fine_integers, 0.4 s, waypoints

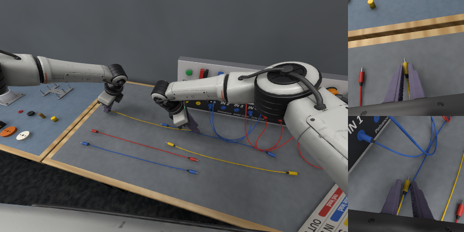R 491 -60 30, 9 -54 -84, -98 -18 1, 23. L 558 399 37, 7 53 -84, 99 -14 -1, 12. Base. Head 6 50. Camera 147 8 507, 65 7 -76, 10 -99 0
49100,-5983,2961,20732,-17299,6086,2263,55797,39948,3741,-20425,-17674,-5889,1163,0,0,0,1008,8640

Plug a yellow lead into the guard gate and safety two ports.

49066,-5991,2073,20784,-17356,6189,2263,55850,39960,3819,-20449,-17683,-5862,0,-2,-3,-2,1014,8639
